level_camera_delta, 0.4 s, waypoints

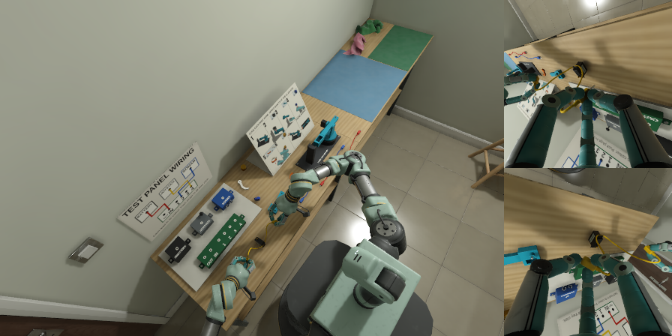R -7 1110 413, -44 85 -30, -70 -53 -48, 16, tips 0 -21 147, 13 6 149, -12 6 149. L -137 1112 235, 23 77 60, -27 64 -72, 7, tips 0 8 146, 11 -8 148, -10 -7 147. Base. Camera 2069, -9 85 52, 99 10 0

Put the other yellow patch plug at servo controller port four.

R513493488500500500485t500500500i496499498m504500499 L508477492500500500493t500500501i482504491m518502491 B501501500
